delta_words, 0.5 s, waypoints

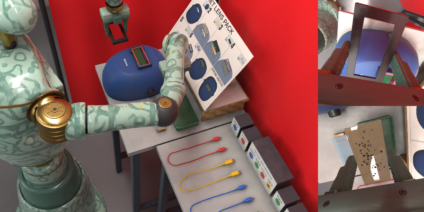R 106 1200 972, 5 100 2, 93 -5 35, 50. L -133 1174 1217, 0 100 0, 93 -1 36, 66. Base. Camera 2249, 3 81 58, 100 -4 0

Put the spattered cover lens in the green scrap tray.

R right 41 down 103 near 47 tipaway 0 close 3 L right 0 close 10
